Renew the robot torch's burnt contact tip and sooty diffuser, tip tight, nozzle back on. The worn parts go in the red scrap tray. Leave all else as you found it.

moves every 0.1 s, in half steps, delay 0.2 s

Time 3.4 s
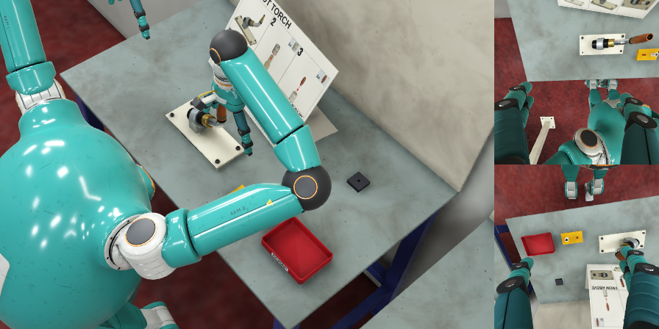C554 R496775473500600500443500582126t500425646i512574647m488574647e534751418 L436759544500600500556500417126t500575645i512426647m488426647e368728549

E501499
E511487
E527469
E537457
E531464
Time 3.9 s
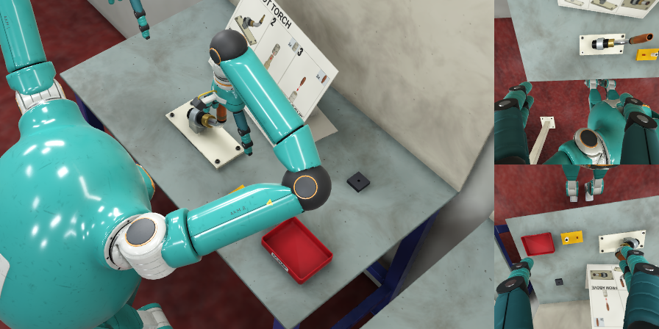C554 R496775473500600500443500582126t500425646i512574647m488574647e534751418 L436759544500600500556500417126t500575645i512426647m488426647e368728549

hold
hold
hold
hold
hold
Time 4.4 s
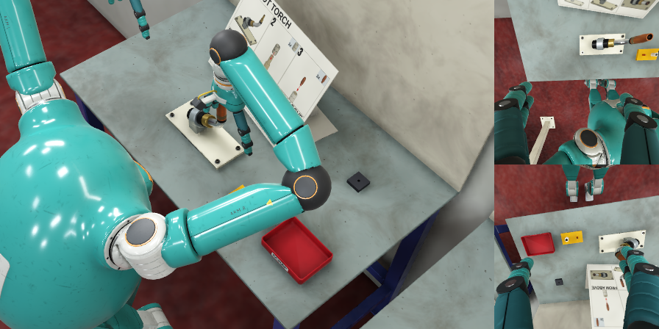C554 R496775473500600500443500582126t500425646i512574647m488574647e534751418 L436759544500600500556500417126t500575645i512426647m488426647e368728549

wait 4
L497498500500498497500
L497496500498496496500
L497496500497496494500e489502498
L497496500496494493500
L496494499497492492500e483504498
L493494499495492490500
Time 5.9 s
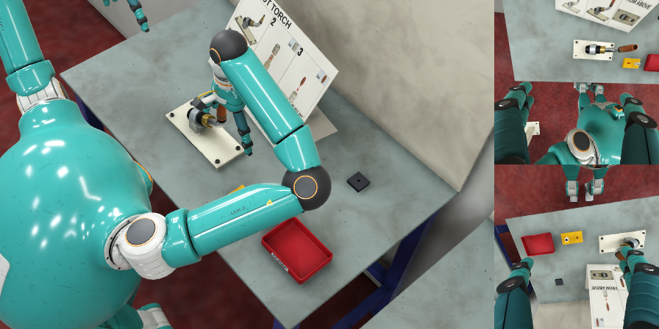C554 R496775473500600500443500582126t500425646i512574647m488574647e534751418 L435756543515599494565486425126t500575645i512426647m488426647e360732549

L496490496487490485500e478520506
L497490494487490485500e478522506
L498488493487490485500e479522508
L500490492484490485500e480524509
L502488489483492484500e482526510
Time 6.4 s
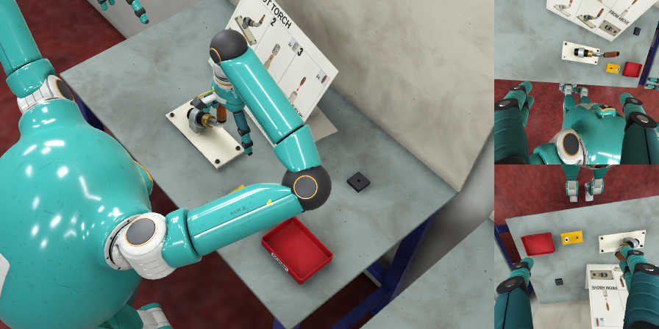C554 R496775473500600500443500582126t500425646i512574647m488574647e534751418 L434754542529594485568468434126t500575645i512426647m488426647e354737551

L504488487483494484500e486528512
L504488484481494485500e488528513
L505486483480494486500
L506484481480496486500
L509484478480498486500e501526517
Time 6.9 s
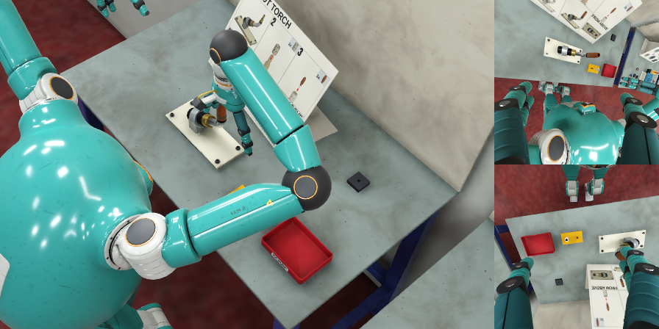C554 R496775473500600500443500582126t500425646i512574647m488574647e534751418 L436750537544585472566448446126t500575645i512426647m488426647e350744554

L511482474478500488500e505528521
L510480471477502489500e508524521
L510478469478502491500e509520517
L510478466480502492500e512518517
L510480466480504492500e513516518
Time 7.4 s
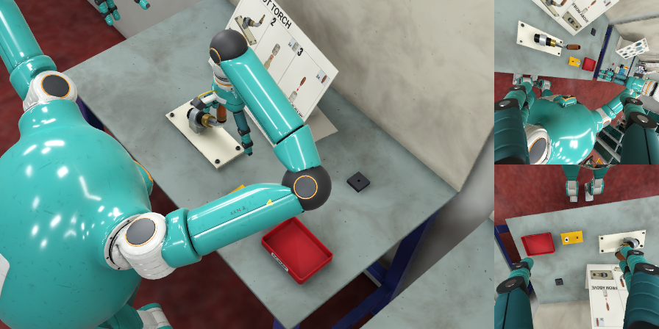C554 R496775473500600500443500582126t500425646i512574647m488574647e534751418 L438744530553573456560431458126t500575645i512426647m488426647e351750559

L510476463480504495500
L513482466480504501500
L527500474479496513500
L553524490480484533500e569498535
L574550503485474551500e590488535
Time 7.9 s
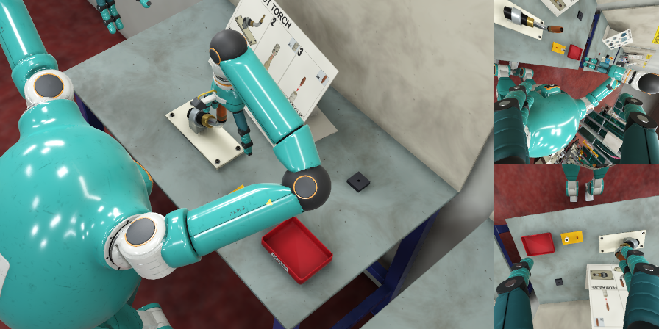C554 R496775473500600500443500582126t500425646i512574647m488574647e534751418 L442740521552564443560425471126t500575645i512426647m488426647e358753564

L581566510490468557500
L577574509499464557500e594484520
L571572509504462554500
L564570505509462549500e585478503
L558568505513462545500
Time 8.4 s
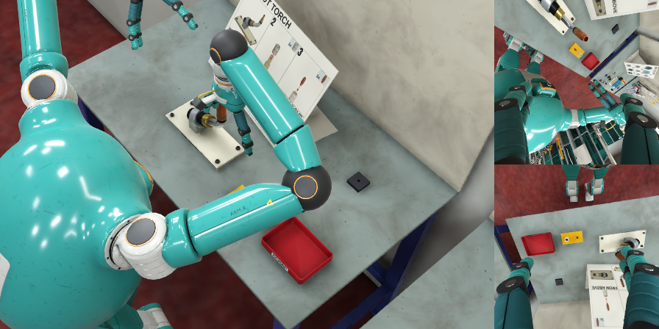C554 R496775473500600500443500582126t500425646i512574647m488574647e534751418 L462757522532581451593463498126t500575645i512426647m488426647e383749571

L550564503518462539500
L544558503521464533500e568478489
L538552503522466529500
L535548503523468525500
L530544503522470521500
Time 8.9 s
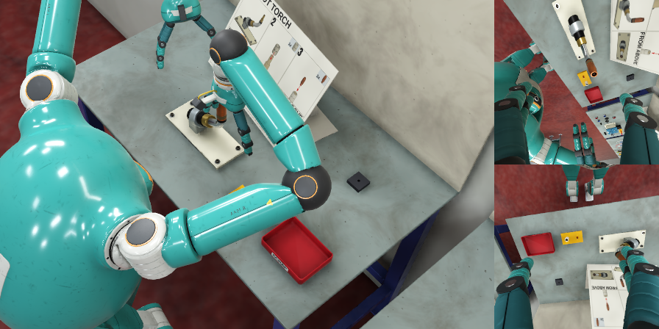C554 R496775473500600500443500582126t500425646i512574647m488574647e534751418 L475774524513595472596495528126t500575645i512426647m488426647e402743569

L526536505520474516500e542482482
L520530505520476514500
L516524504519480509500
L514518505516484507500
L511514505511488505500
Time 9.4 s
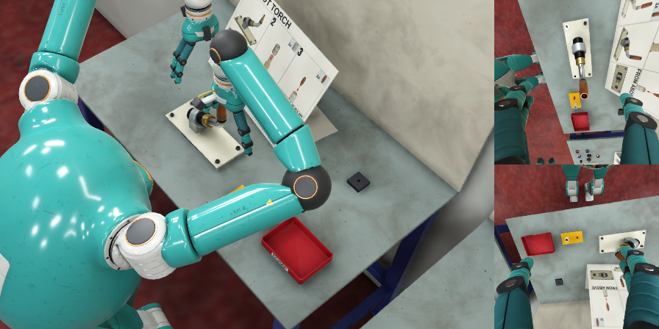C554 R496775473500600500443500582126t500425646i512574647m488574647e534751418 L481784526502600493587502550126t500575645i512426647m488426647e414740564

L507510504510490504500
L503506503
L500502500503498500500
L500502500
hold
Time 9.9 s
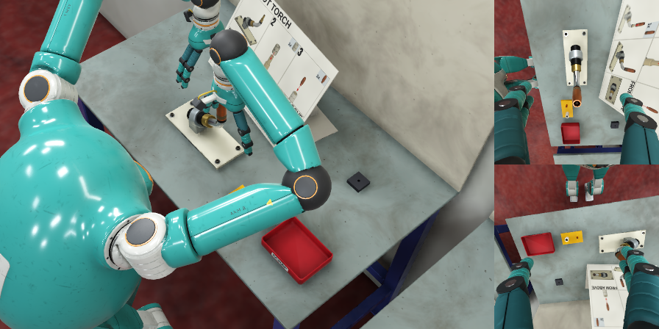C554 R496775473500600500443500582126t500425646i512574647m488574647e534751418 L483786527500600500583500556126t500575645i512426647m488426647e418739563

hold
L508504491t500498500i500502500m500502500
L515508484t500496501i500503501m500503501
L519514480t500484505i500512504m500512504
L521518478t500494500i500507500m500507500
L521522478499500501500t500492499i500509499m500509499
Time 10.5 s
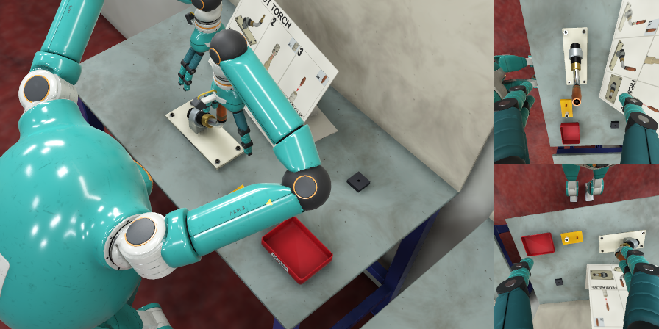C554 R496775473500600500443500582126t500425646i512574647m488574647e534751418 L485787525500600500583500556126t500572646i512428647m488428647e421739561

L519526480t500496497i500506498m500506498e524500489
L516530483t500494498i500508498m500508498
L514530483t500494499i500510499m500510499
L507536487t500493500i500511500m500511500
L507538490t500493500i500512500m500512500
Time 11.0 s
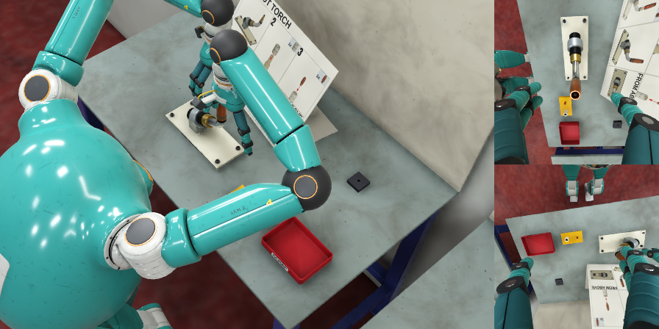C554 R496775473500600500443500582126t500425646i512574647m488574647e534751418 L490794519499600500583501556100t500560646i512443647m488443647e427740559

L505540494t500493500i500512500m500512500
L504538496t500493500i500512500m500512500
L501534499t500492500i500511500m500511500
L500532500t500492500i500505500m500505500
L497528500t500491500i500505500m500505500
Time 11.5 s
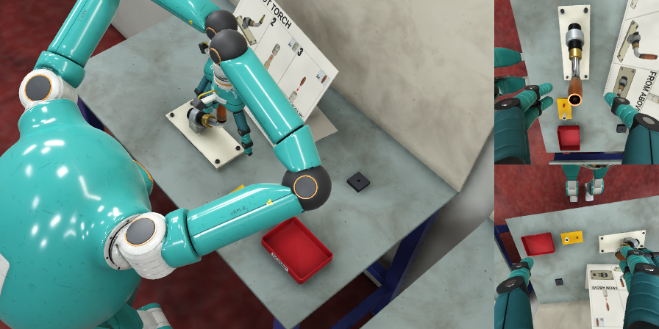C554 R496775473500600500443500582126t500425646i512574647m488574647e534751418 L492804517499600500583501556072t500549646i512460647m488460647e430744560

L497524500t500491500
Lt500498500
L500504500t500487498i500512498m500512498
Lt500498500i500501500m500501500
Lt500485497i500510498m500510498
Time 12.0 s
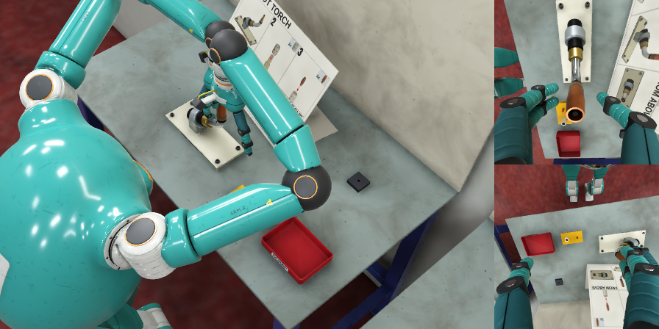C554 R496775473500600500443500582126t500425646i512574647m488574647e534751418 L491810517499600500583501556056t500539646i512466647m488466647e430746561

Lt500498501i500502501m500502501
Lt500496501i500504501m500504501
Lt500498501i500503501m500503501
Lt500496500i500504500m500504500
Lt500495500i500505500m500505500
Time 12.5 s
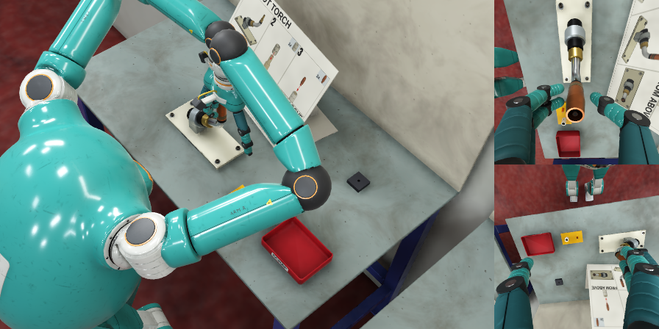C554 R496775473500600500443500582126t500425646i512574647m488574647e534751418 L491810517499600500583501556038t500529646i512474647m488474647e430746561

Lt500495500i500505500m500505500
Lt500495500i500505500m500505500
Lt500495500i500505500m500505500
Lt500495500i500505500m500505500
Lt500495500i500505500m500505500
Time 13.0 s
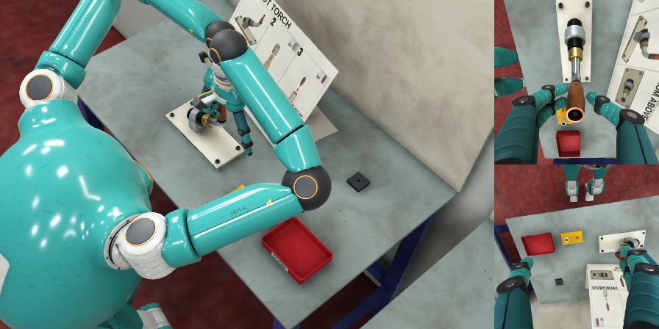C554 R496775473500600500443500582126t500425646i512574647m488574647e534751418 L491810517499600500583501556024t500522645i512481647m488481647e430746561

Lt500498500i500505500m500500499
Lt500494498i500505498m500505498
Lt500481492i500514494m500515494
Lt500471484i500522489m500524489
Lt500477488i500517492m500519492
Lt500477489i500517493m500520492
hold
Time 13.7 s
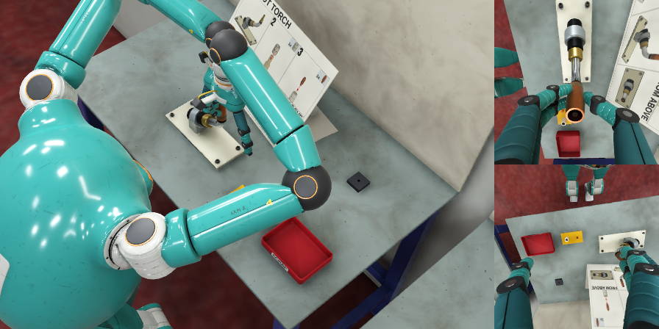C554 R496775473500600500443500582126t500425646i512574647m488574647e534751418 L491810517499600500583501556015t500517645i512486646m488484646e430746561

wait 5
L500496500
L500494500
L501492499
L501490499t500474487i500520491m500522490
L501488499t500472485i500522490m500525489
L501486499t500469482i500525488m500527487
L501484499
L500482500
L500484500i500524488
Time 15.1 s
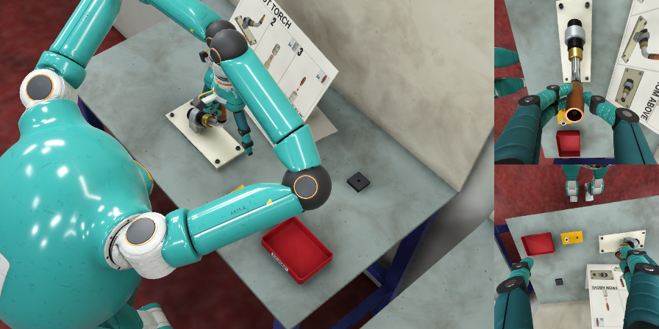C554 R496775473500600500443500582126t500425646i512574647m488574647e534751418 L491809517499600500583501556014t500516645i512486646m488484646e431746561

L501484499
L500488500
L500492500
L500494500
L500496500
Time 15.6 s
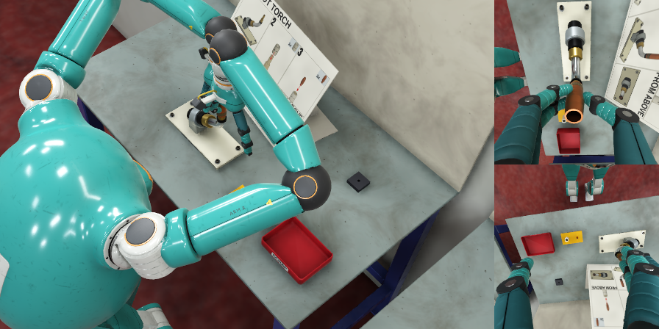C554 R496775473500600500443500582126t500425646i512574647m488574647e534751418 L491806517499600500583501556014t500516644i512486646m488484646e430745560

L500496500
L500494500
hold
hold
hold
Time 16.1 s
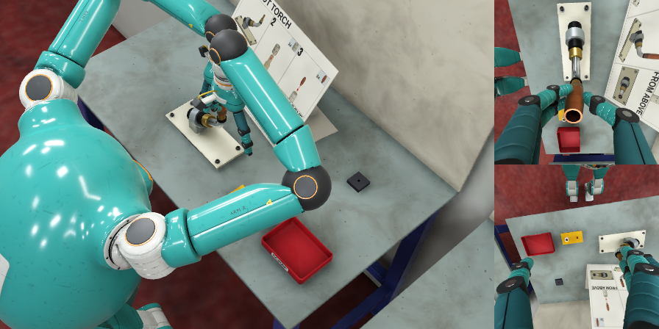C554 R496775473500600500443500582126t500425646i512574647m488574647e534751418 L491805517499600500583501556014t500516644i512486646m488484646e430744560

hold
L499488501
L499476501
L499468499
L499464499
L500458500e494478489
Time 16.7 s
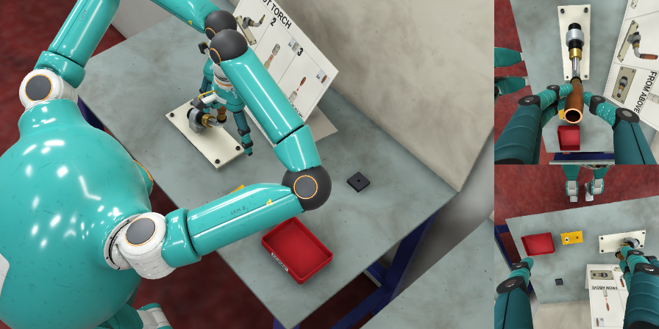C554 R496775473500600500443500582126t500425646i512574647m488574647e534751418 L491801517499600500583501556014t500516644i512486646m488484646e429743560

L500454500
L500454500
L499456501
L485466513
L473472526t500470483m500528486
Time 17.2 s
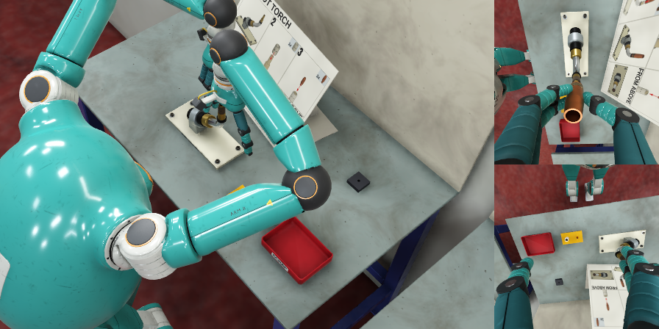C554 R496775473500600500443500582126t500425646i512574647m488574647e534752418 L491789517499600500583501556014t500516644i512486646m488484646e428738557

L466482536499500499500
L463492539497500497500
L463500539494500497500
L464502538493500496500
L464504535491500495500
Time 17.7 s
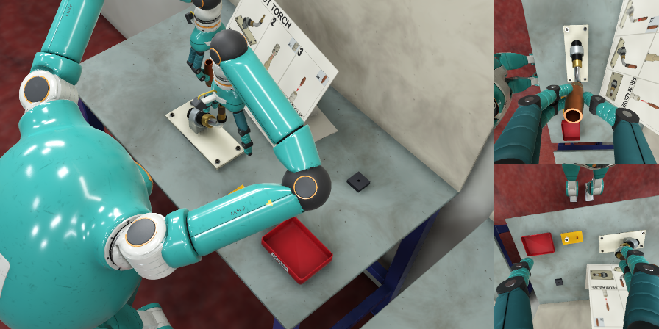C554 R496775473500600500443500582126t500425646i512574647m488574647e534752418 L482785526501600497583501556014t500516644i512486646m488484646e416739563

L464508535490500493500
L464514535490500493500e437516520
L464518532491500495500
L467520529491500495500
L467524529491500495500
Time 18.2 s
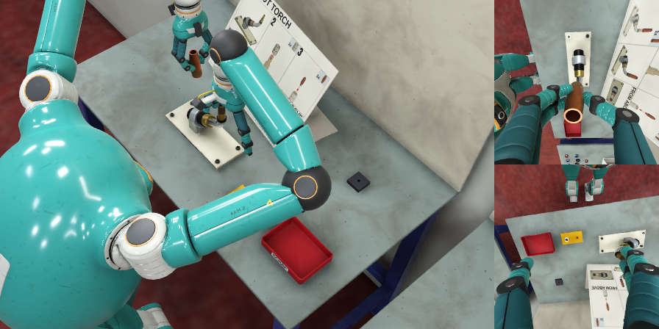C554 R496775473500600500443500582126t500425646i512574647m488574647e534751418 L473788535507599489583500556014t500516644i512486646m488484646e400744569

L468526528494500495500
L471530525494500495500
L474530522493500496500
L477530522493500496500
L478528520494500497500
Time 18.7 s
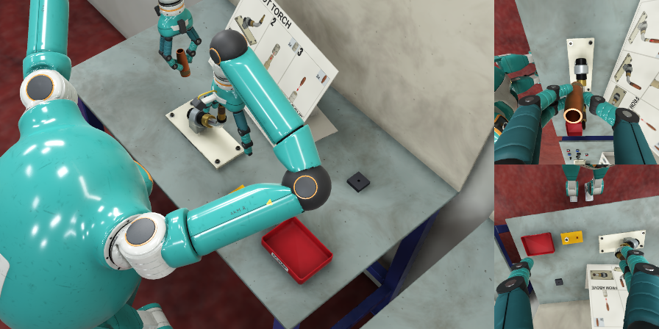C554 R496775473500600500443500582126t500425646i512574647m488574647e534751418 L465796542512598482583500556014t500516644i512486646m488484646e386750572

L481524518497500497500
L489514509499500499500
L497504503499500499500
hold
hold
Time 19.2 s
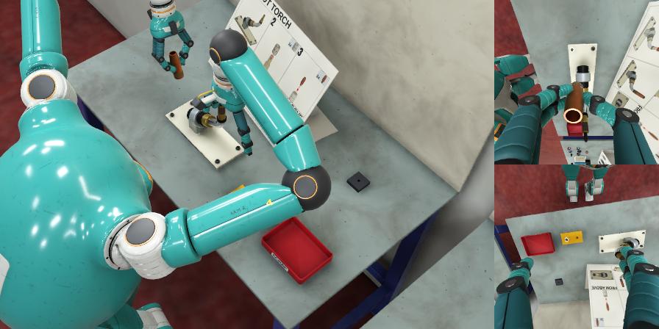C554 R496775473500600500443500582126t500425646i512574647m488574647e534751418 L461801545514597479583500556014t500516644i512487646m488484646e380753572

hold
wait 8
R499500513500498500500t500503500i500497500m500497500e494490503
R495500526500496500500t500507503i500494502m500494502e489478509 Le499498499
R494502533500494500500t500503500i500497500m500497500e486474515
R493502540501492499500t500507499i500493499m500493499e485472516 L500496500
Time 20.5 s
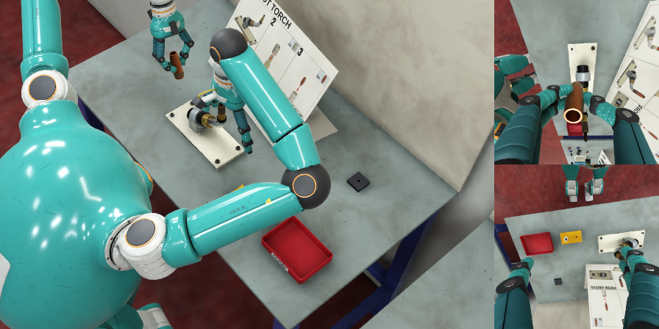C554 R496775476500600499442500581126t500428646i512571647m488571647e533750419 L461801545514597479583501556014t500516644i512487646m488484646e380753572

R494512544500490500500t500506501i500497501m500497501e484478520
R496510548500490500500t500515503i500489502m500489502e482480525
R493508548500490500500t500502499i500496499m500496499e480478528
R492512550501490499500t500505498i500492499m500492499e480478528
R493518548500490500500t500503497i500494498m500494498e480484528
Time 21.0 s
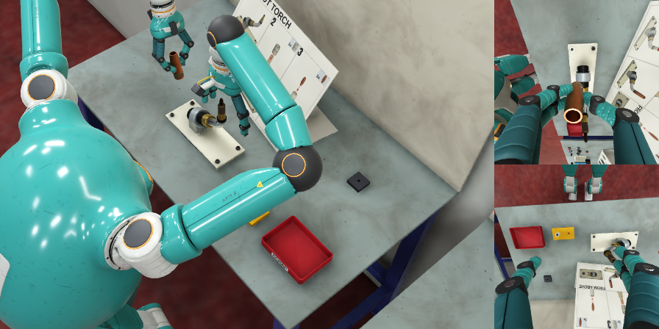C554 R494777487500600499435501576103t500441648i512560649m488560649e528743425 L461801546514597479583500556014t500516644i512487646m488484646e379752572

R493518548501490501500t500506499i500491499m500491499e480486528 Lt500471484m500529486
R493524545501490501500t500507499i500490499m500490499
R493520545501488499500t500508500i500489500m500489500
R494524544501488499500t500507500i500488500m500488500
R494524544501490499500t500507500i500488500m500488500
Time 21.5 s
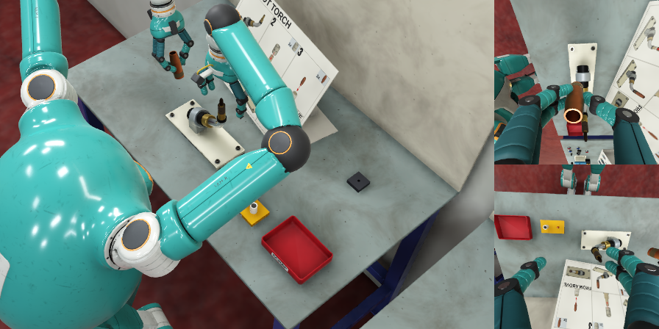C554 R492782500500600499428501569083t500448645i512548646m488548646e523741434 L461801545514597479583500556014t500516644i512487646m488484646e379752572

R496526540500490500500t500507500i500489500m500489500
R497526538500490500500t500508500
R498526534t500508500i500495500m500495500
R497528530503496500500t500510500i500492500m500492500e491510519
R497530527t500512500i500495500m500495500 Le500502500
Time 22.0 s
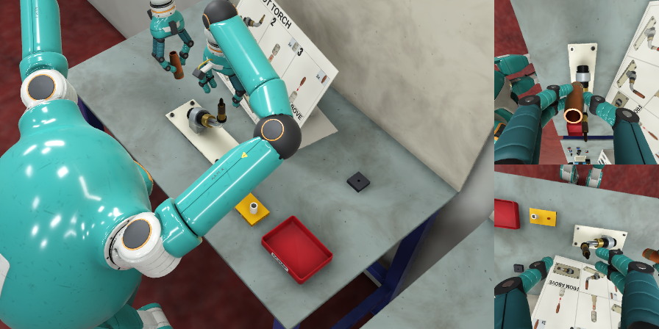C554 R491790512500600499422501563057t500460646i512534647m488534647e520746444 L461801546514597479583500556014t500516644i512487646m488484646e379752572

R497528524500500500500t500512500i500492500m500492500
R496522521t500512500i500495500m500495500
R499528516t500505500i500495500m500495500
R500512508t500503500i500498500m500498500
Rt500510497i500491498m500491498
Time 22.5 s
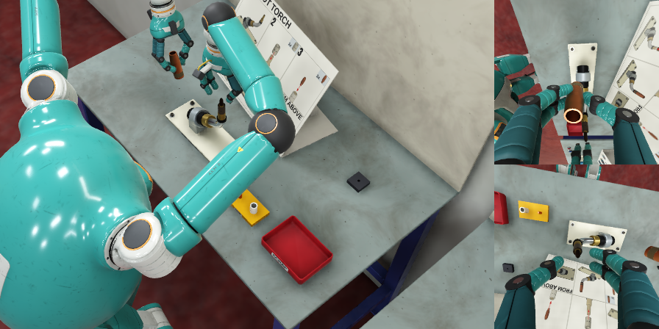C554 R490797517500600499422500562034t500475646i512526647m488526647e518749448 L461801546514597479583500556014t500516644i512487646m488484646e380753572

Rt500502500i500497500m500497500
R500500500t500509497i500493498m500493498
Rt500498501i500502501m500502501
R501508499i500501501m500501501
R501516499
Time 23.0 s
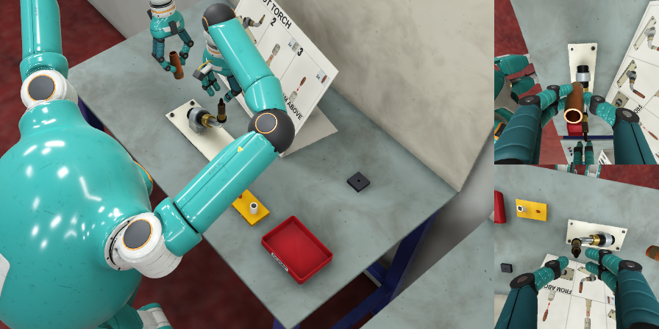C554 R490797517500600500422500562020t500482644i512519645m488519645e518749448 L461801545514597479583500556014t500516644i512487646m488484646e380752572

R504522498t500503499i500497499m500497499
R503522500t500501500i500498500m500498500
R501520499t500507498i500494498m500494498
R499516499t500500501i500498501m500498501
R499512499t500506499i500495499m500495499
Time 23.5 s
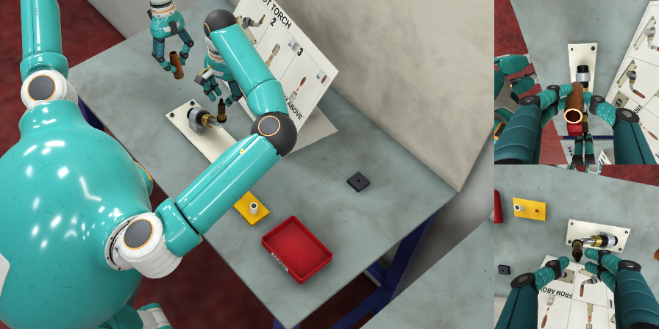C554 R491802517500600500422500562020t500481644i512519646m488519646e519752448 L461801545514597479583500556014t500516644i512487646m488484646e380752572

R500508500t500498501i500502501m500502501
Rt500498501i500501500m500501500
Ri500502501m500502501
hold
hold
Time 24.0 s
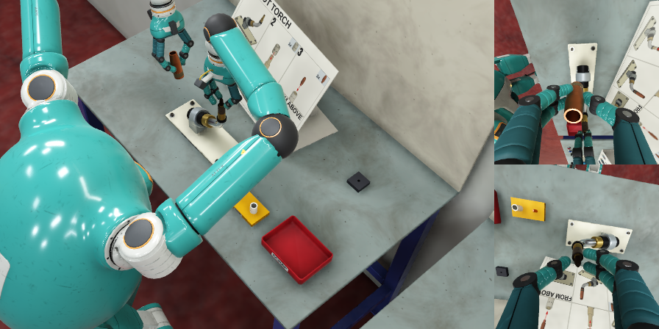C554 R491804517500600500422500562020t500481645i512518647m488518647e520752448 L461801545514597479583500556014t500516644i512487646m488484646e379752572

Rt500505500i500495500m500495500
hold
Rt500505500i500494500m500494500
Rt500505500i500495500m500495500 Lm500529485
Rt500505500i500495500m500495500
Rt500505500i500494500m500494500
Rt500505500i500494500m500494500
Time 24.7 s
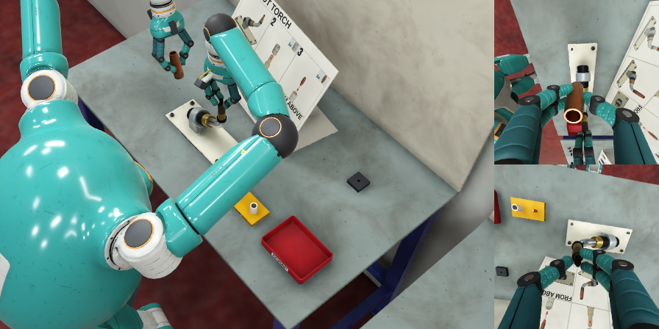C554 R491804517500600500422500562007t500488645i512512647m488512647e520752448 L461801545514597479583500556014t500516644i512487646m488484646e380752572

Rt500501500i500497500m500497500
Rt500504498i500498498m500498498
Rt500508496i500496497m500496497
Rt500511494i500494496m500493496
Rt500510495
Rt500510495i500495498
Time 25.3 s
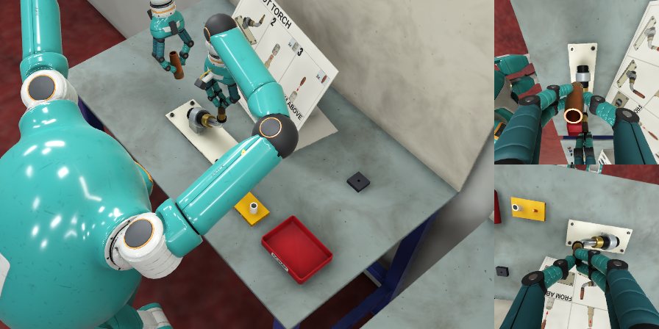C554 R491804517500600500422501562000t500491645i512505645m488505645e520753448 L461801545514597479583500556014t500516644i512487646m488484646e380752572

hold
Rt500509496
Rt500511495i500496499m500496498
Rm500495498
R499498501
Rt500511495
Ri500497499
R497498500
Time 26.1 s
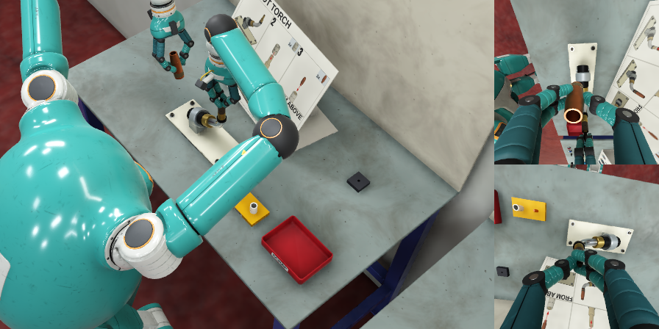C554 R491804516500600499422501562000t500494644i512500644m488501644e520753448 L462801545514597479583500556014t500516644i512487646m488484646e380752572

Rm500496499
hold
R499498501t500510495
Ri500497499
Rm500496498
Rt500510495
R497498500
R499498499
hold
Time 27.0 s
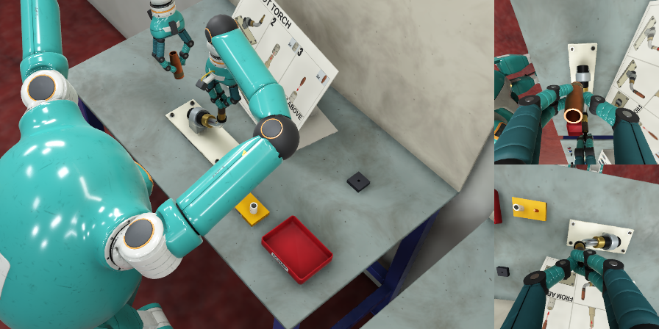C554 R492804516500600500422501562000t500495644i512499644m488501644e520753447 L461801545514597479583500556014t500516644i512487646m488484646e379752572

Rt500510495
hold
hold
R499498501
hold
hold
R500498500
Lt500472485m500530484
hold
Rm500495498
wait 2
R499498501500492500500
R500498500500480500500
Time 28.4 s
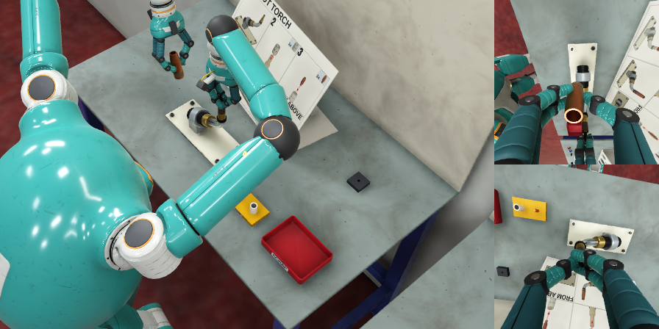C554 R492804516500600500422500562000t500496644i512499644m488501644e521753447 L461801545514597479583500556014t500516644i512487646m488484646e380752572

R500498500500472500500
R499498499500470500500
R499498499500468500500
R499498499500468500500
R497498500500468500500
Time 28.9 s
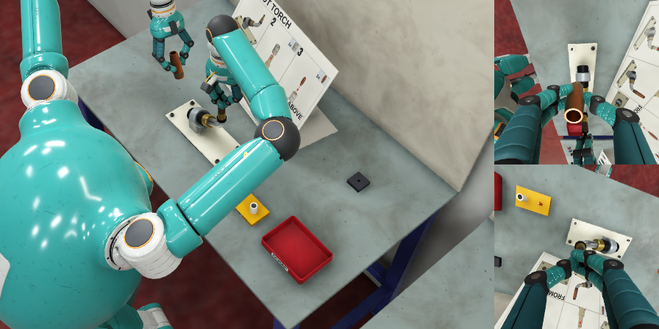C554 R492804516500600500410500545000t500496644i512499644m488501644e521754447 L461801546514597479583500556014t500516644i512487646m488484646e379752572

R497500500500468500500t500509496i500497498
R499500499500468500500
R499500499500468500500
R496500499500468500500i500497499
R497500500499468501500
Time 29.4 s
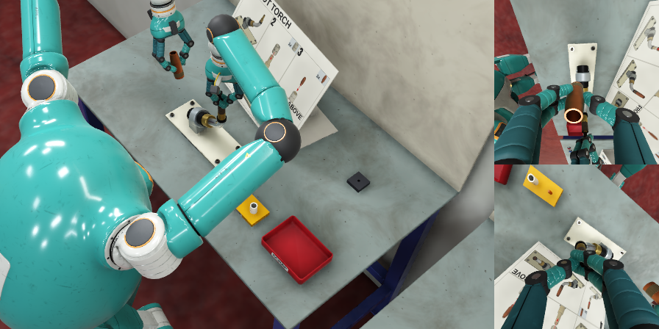C554 R493804516501600500401500517000t500497644i512499643m488500644e521756448 L461801546514597479583500556014t500516644i512487646m488484646e379752572

R500500500499468501500
R499500499499468499500t500509495
R496500499499468499500m500495498
R499500499500468500500i500496498
R500500497500468500500
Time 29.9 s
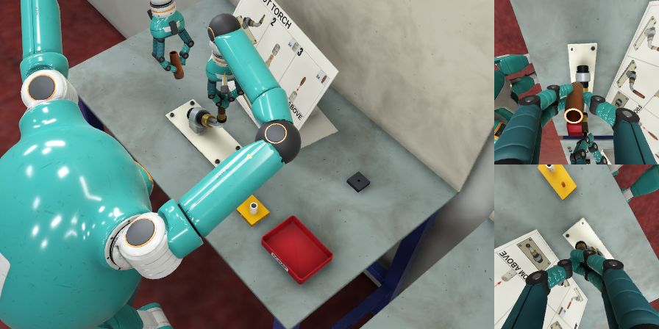C554 R493804517501600500401501488000t500497644i512499644m488500644e521758449 L461801546514597479583500556014t500516644i512487646m488484646e379752572

R500500497500468500500
R500500497499476499500
hold
R498502496500496500500
hold
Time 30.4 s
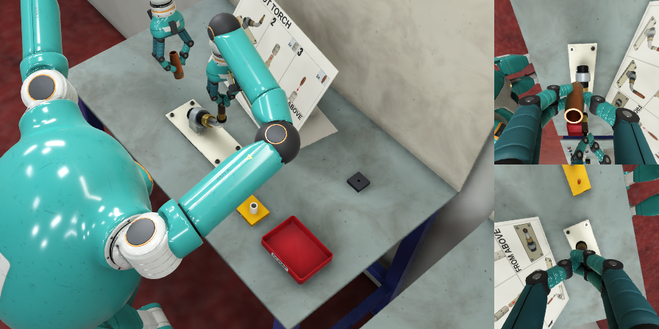C554 R493804517501600500407501464000t500497643i512499644m488499644e521759449 L461801546514597479583500556014t500516644i512487646m488484646e379752572

R500502494499500501500
R500500497497484500500
R499500499499456499500
R499502499500434500500
R500502500499426501500
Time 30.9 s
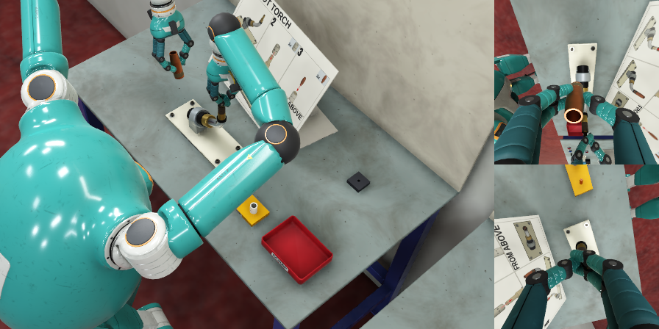C554 R493804518501600500411501455000t500498643i512498644m488499644e521759450 L461801546514597479583500556014t500516644i512487646m488484646e380752572

R500502500499426499500
R499502499499426499500
R499502499499426499500
R499502499499426499500
R499502499500426500500
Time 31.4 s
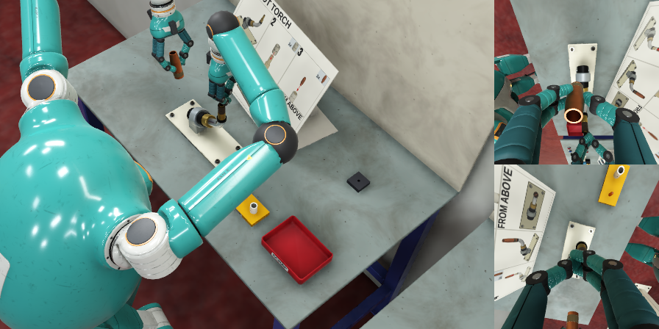C554 R493803519500600500458500409000t500498643i512498643m488497643e520762452 L461801546514597479583500556014t500516644i512487646m488484646e379752572

R501502499499442501500
R504502496499472499500
hold
hold
R501500499500500500500i500497499
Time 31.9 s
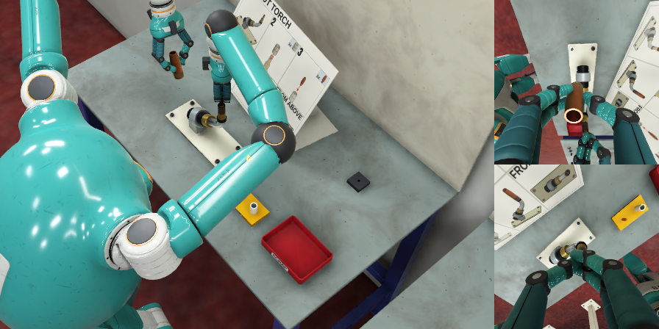C554 R492803519500600500503500400000t500498643i512498643m488497643e520764453 L461801546514597479583500556014t500516644i512487646m488484646e379752572

hold
R501498499e500492497
hold
Re501488496
R503500497t500508496 Le500500500
R503498497
